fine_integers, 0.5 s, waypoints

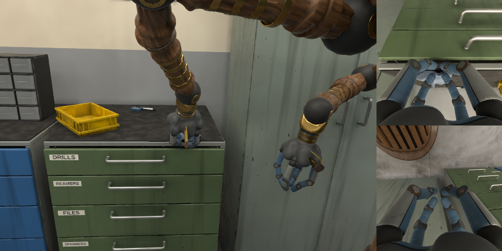R 271 229 867, 13 12 -98, 70 70 18, 20, tips 0 -20 179, 20 0 179, 0 20 179, -19 0 179. L 462 593 957, 59 0 -81, -57 71 -42, 27, tips 0 18 179, 22 0 179, 0 -28 179, -26 -2 181. Camera -518 647 1344, 95 -7 -31, -6 -100 3
27060,22932,86722,11740,28287,2507,2031,0,-2013,17901,1960,-6,17900,-32,1978,17893,-1950,28,17896,46162,59256,95711,-9727,23432,-3132,2654,0,1767,17893,2179,-2,17872,-40,-2847,17907,-2588,-249,18077

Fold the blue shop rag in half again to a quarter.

27080,22925,86725,11744,28286,2507,2094,0,-2010,17899,1991,-10,17915,-31,2004,17906,-1976,18,17918,45762,59215,95734,-9755,23489,-3129,1734,0,821,17912,1255,-2,17895,-16,-2813,17886,-1340,32,17897
